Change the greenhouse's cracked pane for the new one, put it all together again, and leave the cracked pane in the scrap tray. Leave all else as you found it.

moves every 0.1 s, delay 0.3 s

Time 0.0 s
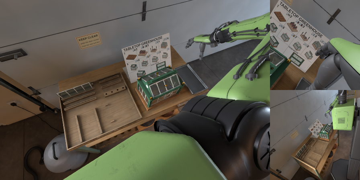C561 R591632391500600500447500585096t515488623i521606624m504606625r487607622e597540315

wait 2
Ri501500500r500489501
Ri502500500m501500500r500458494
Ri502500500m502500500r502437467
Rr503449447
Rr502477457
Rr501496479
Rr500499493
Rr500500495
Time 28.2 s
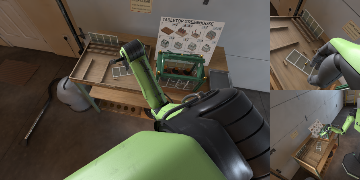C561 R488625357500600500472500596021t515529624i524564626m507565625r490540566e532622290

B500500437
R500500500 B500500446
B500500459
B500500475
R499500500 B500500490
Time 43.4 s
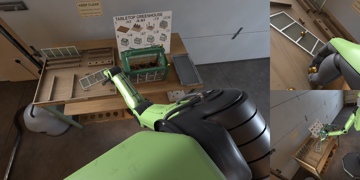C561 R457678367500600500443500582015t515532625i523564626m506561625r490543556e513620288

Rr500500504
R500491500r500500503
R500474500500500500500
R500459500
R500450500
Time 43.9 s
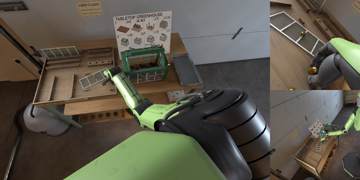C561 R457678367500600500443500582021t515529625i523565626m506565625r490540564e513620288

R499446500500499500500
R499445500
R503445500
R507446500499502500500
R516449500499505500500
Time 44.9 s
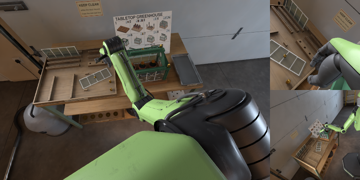C561 R464629366500600500448500585021t515529625i523565626m506565625r490540566e513617294

R548501499500519499500
R546503499500519499500
R540505498500517500500
R532508499500514500500
R521508499500509499500
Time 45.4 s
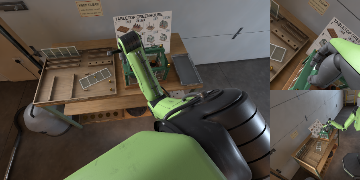C561 R490623365500600500481500598021t515529625i523565626m506565625r490540566e535619296

R509504500
hold
hold
hold
B500500495
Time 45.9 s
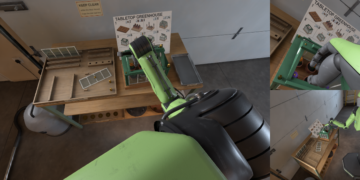C561 R502626365500600500498500600021t515529625i523565626m506565625r490540566e543620295

B500500483
B500500466
R501500500 B500500451
R502500500 B500500439
B500500432
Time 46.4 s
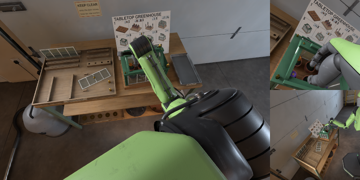C561 R502626365500600500498500600021t515529625i523565626m506565625r490540566e545619295

B500500432
B500500437
B500500446
B500500460
B500500477
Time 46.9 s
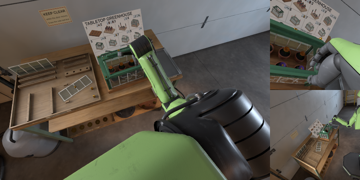C561 R502626365500600500498500600021t515529625i523565626m506565625r490540566e545619295

R499500500
R498500500
hold
R500499500
hold
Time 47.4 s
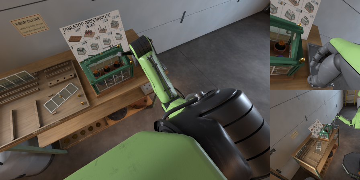C561 R502626365500600500498500600021t515529625i523565626m506565625r490540566e543620295

hold
hold
R492501512500498500500
R484504524500496500500
R483511527500496500500
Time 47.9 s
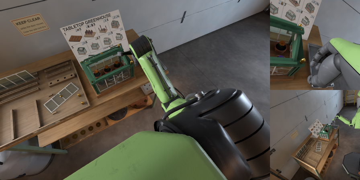C561 R502625365500600500498500600021t515529625i523565626m506565625r490540566e544619296

R486516521500496500500
R493511511
R498504503
hold
hold
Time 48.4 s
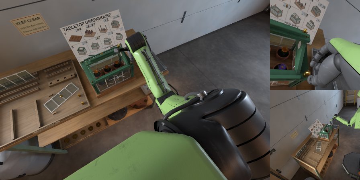C561 R496630375500600499491501600021t515529625i523565626m506565625r490540566e537618299

R499508500500499500500
R500515500
R500518499500499500500
R500516500
R499510500
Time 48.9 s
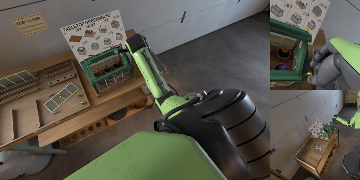C561 R495634375500600500490500600021t515529625i523565626m506565625r490540566e537618298

hold
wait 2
Rt500506500i500494500m500495500
hold
Ri500493499m500495500
Rt500505499i500493499m500495500
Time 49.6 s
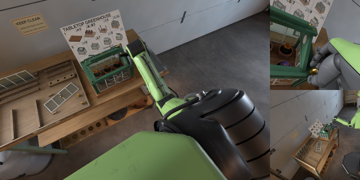C561 R495638375500600500490500599021t515529625i523565626m506565625r490540566e538619296

Rt500501500i500498500m500495500
Rt500503499i500499499m500499499
Rt501508497i499497498m500499498r500500499
Rt501509497r500500497
Ri499496499m500497499
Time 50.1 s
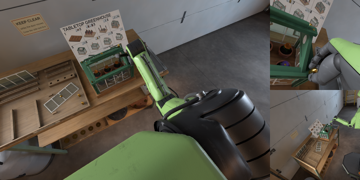C561 R495638376500600500490500599010t515533625i524558626m506558626r490540566e538619296

R500499500t500506498r500500497
R500496500r500500497
R500490500
R500482500500501500500r500500497
R500475500500502500500
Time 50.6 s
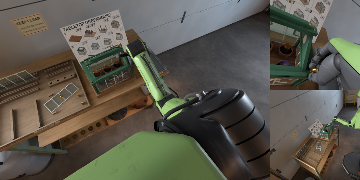C561 R495638375500600500490500599009t515535624i524558625m506559625r490540562e538619296

R499478500
R499489500t501507499r500501499
R500497500
hold
Rr500501499
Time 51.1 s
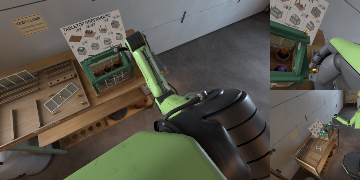C561 R495629376500600500492500600009t515535624i524558625m506559625r490540559e536617300

R506503502500503500500
R518510506500508500500
R526523508500510500500
R525538508500508500500
R518549505
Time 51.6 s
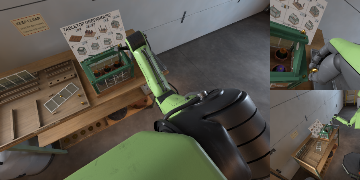C561 R499630377500600500497500600009t515535625i524558625m506559625r490542557e539617300

R511554503500499500500
R506556501501496500500t502508497i499495498m500496498r500501499
R503556500501494500500t502509497
R502552500500494500500t502510497m500495498
R501547500500495500500
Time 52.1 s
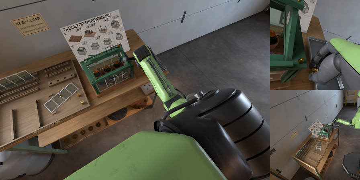C561 R507656380500600500501500600008t515535625i524558625m506559625r490542557e546620293

R500538500501496500500
R499527500501497500500m499496498
R499515500
R500505500t501508498m500497499
R500500500500500500500m500497499
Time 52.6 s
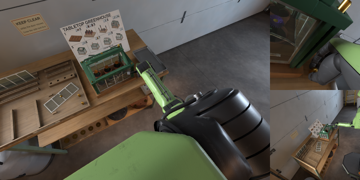C561 R507678379500600500493500600008t516535624i524558625m506559625r490543556e544622290

hold
R500500500
Rt500504498i499498499m500498499
Rt500500499i500500501m501500500
Rt500498500i500502500m500502500
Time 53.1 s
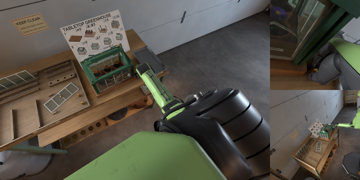C561 R507680380500600500492500600008t515535625i524558625m506559625r490543556e544622290

Rt500497500i500503500m500503500
Rt500496500i500504499m500504500
Rt500495500i500505500m500505500r500499502
Ri500503500m500503500r500499505
Rt500498500r500498506
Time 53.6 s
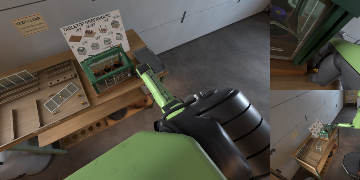C561 R507680380500600500492500600015t515532624i524561625m506562625r490543556e544622290

R500490500500501500500r500498506
R500473500500503500500r500499505
R500458500500504500500
R500449500500505500500
R499445500500506500500
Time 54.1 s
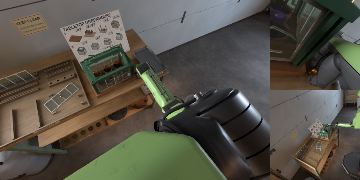C561 R507677380500600500493500600021t515529624i524564625m506565625r490540563e544622290

R499444501500507500500
R496444503500506500500
R493445506499504500500
R487448512499500499500
R479454520500496499500
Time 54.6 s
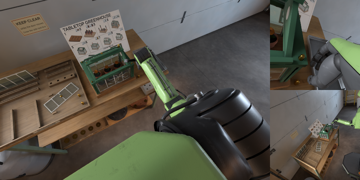C561 R507646380500600501505499600021t515529624i524564625m506565625r490540566e546619296

R471464527500493500500
R465475533500490500500
R461486536500488500500
R460494537500488500500
R461501537500489500500
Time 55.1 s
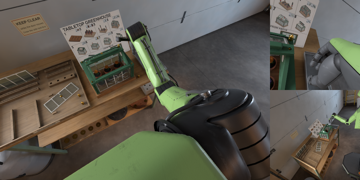C561 R495624392500600500497500600021t515529624i524564625m506565625r490540566e531609311

R464507534501490500500
R471514527501492501500
R481520517501495501500
R490519509501497500500
R497511503
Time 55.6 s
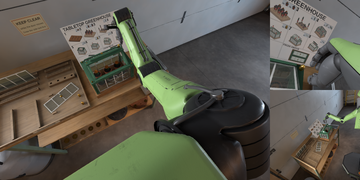C561 R475626409500600499478501597021t515529624i524564625m506565625r490540566e514594322

hold
hold
hold
R499508500
R499515500
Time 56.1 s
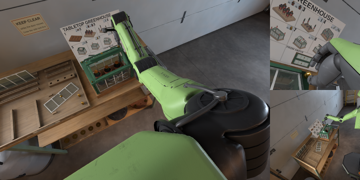C561 R473630412500600500475500597021t515529624i524564625m506565625r490540566e512592323

R500519500500500500500
R500516500
R500510500
hold
hold
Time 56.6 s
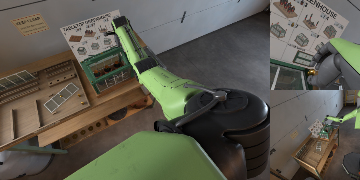C561 R473637412500600500475500597021t515529624i524564625m506565625r490540566e512593323

hold
Rt500505500i500495500m500496500
hold
Ri500495500m500495500
Rt500504500i500495500m500495500
Rt500504500i500495500m500495500
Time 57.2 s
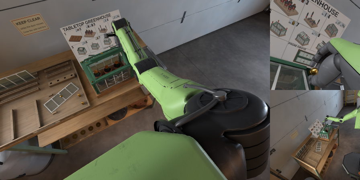C561 R473638412500600500475500597015t515532624i524561625m506562625r490540566e512593323

Rt500499500i500498500m500498500
Rt500504499i499498499m500499499
Rt501509497i499497498m500497498r500500497
R500497500t501511496i499496498
R500491500t501511497i499495498m500495498r500500497
R500482500t501509497r500500497
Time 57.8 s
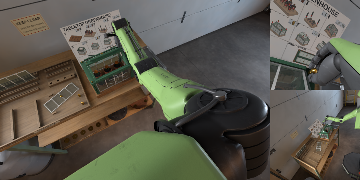C561 R473638412500600500475500597010t515533625i524558626m506559625r490540566e512593323

R500474500
R500477499r500500497
R499488500
Rr500501497
hold
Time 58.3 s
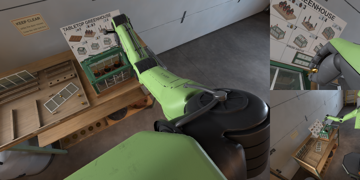C561 R473630412500600500475500597008t515535624i524558625m507558625r490541561e512592323

hold
R500500499r500501498
R502500498500501500500
R512503492500503500500
R524507486500506500500
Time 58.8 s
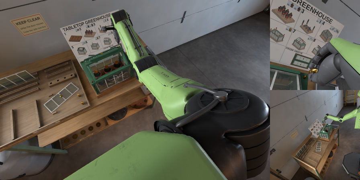C561 R473629412500600500475500597008t515535624i524558625m507558625r490542557e512592324

R534514480500509500500
R540520477500511500500
R541525475500511500500
R540527476500511500500
R538529477500510500500
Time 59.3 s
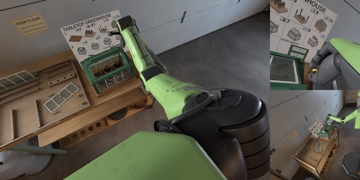C561 R486634404500600500487500599008t515535624i524558625m507558625r490542556e523604316

R536532478499509500500
R532537481499507500500
R527541484500505500500
R521546487
R515549491500499500500
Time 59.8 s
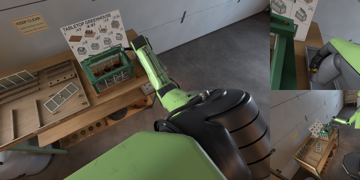C561 R506651392500600500505500600008t515535624i524558625m507558625r490542556e541615304

R508546495499497499500
R502540498500496500500
R500529500500496500500
R500519500
R500508500
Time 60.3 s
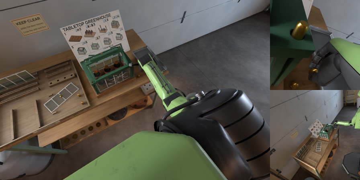C561 R512675388500600500503500600008t515535624i524558625m507558625r490542556e544618297

hold
hold
R500500500
Rt500507498i499496499m499496498r500501500
Rt500502500i500499500m500499500r500501500
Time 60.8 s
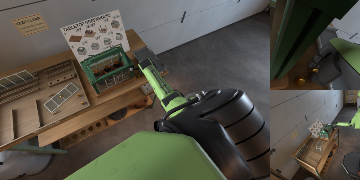C561 R513680388500600500501500600008t516535624i524558625m507558625r490542556e543618298

Rt500499500i500501500m500501500r500499500
Rt500498500i500502500m501502500r500499500
Rt500497500i500504500m500504500
Rt500496500i500504500m500504500
Rt500497500i500504500m500504500r500500501
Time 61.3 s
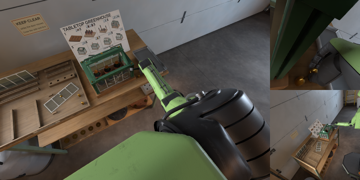C561 R513680388500600499501501600011t515533624i524559625m507559625r490542556e543618298

Ri500503500m500503500r500499505
R500498500r500498507
R500489500501501500500r500498506
R500480500501502500500r500499505
R500477500500502500500r500500503
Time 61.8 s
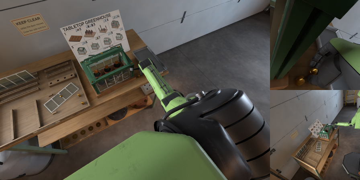C561 R513680388500600500501500600020t515529624i524564625m507565625r490541560e543618298

R500480500
R500487500500501499500
Rr500500501
R500500500500500500500
hold
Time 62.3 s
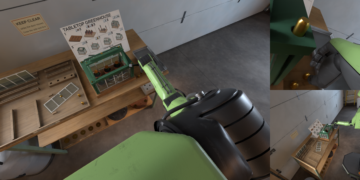C561 R513670388500600500504500600020t515529624i524565625m507565625r490540565e545618297

R499500500
Rt500495502i500506502m500502501r500500501
Rt499483503i499520503m500513503r500499513
Rt500469501i498532501m499527502r498513541
Rt500466497i497532497m498532500r497544553
Rt501475496i498522496m498524499r496561540
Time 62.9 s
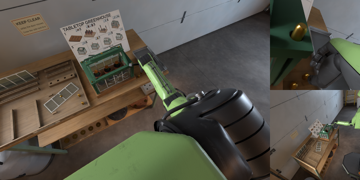C561 R513670388500600500504500600026t515526625i524568627m507566626r490540567e545618297

Rm498517498r499552515
hold
Rr501512498
Rm500501499
R500496500t499509501i499491501m500495499r500497499
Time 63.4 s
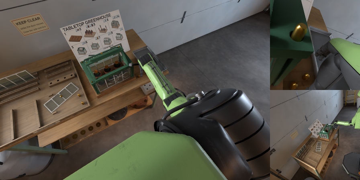C561 R513670388500600500504500600096t515490623i521605625m505602627r487595624e545618297

R500482500501500499500t500516501i499483501m500488499r500489500
R499467499501501499500t500515501i500485501m500488500r500488500
R497456499501504501500t500512500i500488500m500487500r500488500
R494452498501507503500t500512500i500487500m500487500r500489500
R490453497502509506500t500513500i500488500m500488500r500488500
